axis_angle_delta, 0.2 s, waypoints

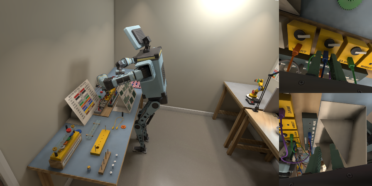R 361 -88 178, -33 61 -72, -89 -45 3, 21. L 449 122 68, -30 -5 -95, 13 -99 1, 21. Base. Camera -166 1584 995, 14 -86 -49, -98 -21 8

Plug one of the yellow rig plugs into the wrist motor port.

right position: 0.0 0.0 0.0
left position: 0.0 0.0 0.2; rotation: 0.04 -0.98 -0.18 0.1
base: 0.0 0.0 0.0
